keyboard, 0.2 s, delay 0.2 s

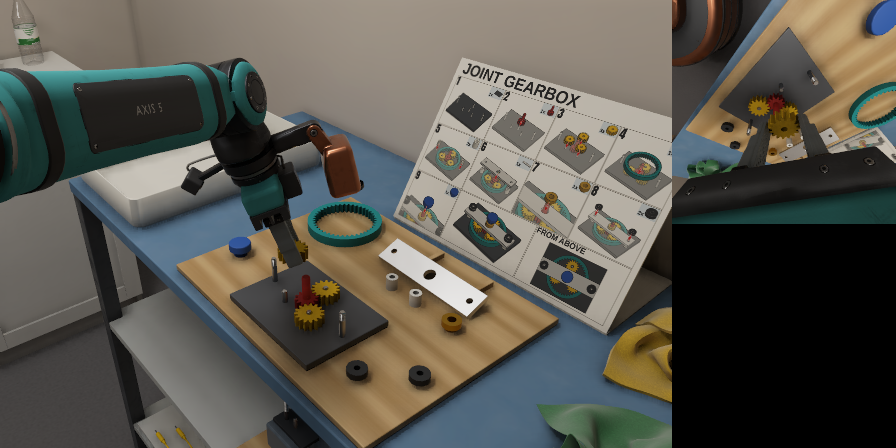R -63 474 733, 31 95 4, -15 0 99, 40. Camera 591, 0 51 86, 100 1 0

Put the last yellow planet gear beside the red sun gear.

> f17 x9
